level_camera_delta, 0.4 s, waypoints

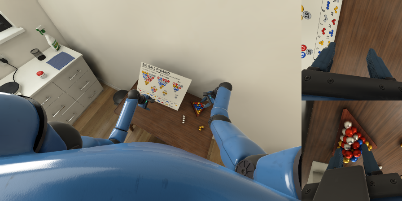R 444 818 407, -22 97 -5, 21 0 -98, 43. L -5 785 383, 44 88 15, -36 32 -88, 68. Base. Head 9 62. Camera 903, 0 88 47, 100 0 0

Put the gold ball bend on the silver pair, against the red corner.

R492473479499459482504 L500500500 B500500500
